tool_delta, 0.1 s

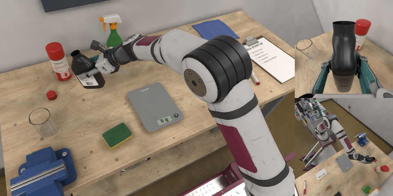R -208 589 581, -78 60 15, 18 0 98, 45. Camera 743, 4 79 61, 100 -5 0

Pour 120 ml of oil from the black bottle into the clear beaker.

R513450509508482493490
